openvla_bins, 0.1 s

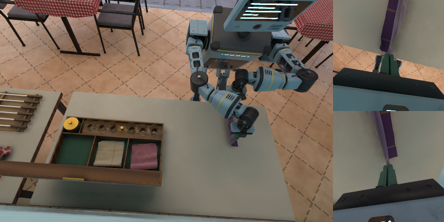R 402 149 1002, 4 59 80, 100 3 -7, 2. L 419 -70 1127, 5 54 84, -100 -2 7, 2. Base. Camera 1022, 6 -50 -86

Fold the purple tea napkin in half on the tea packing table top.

124 130 132 128 130 127 0 123 130 131 128 129 127 0 128 128 128
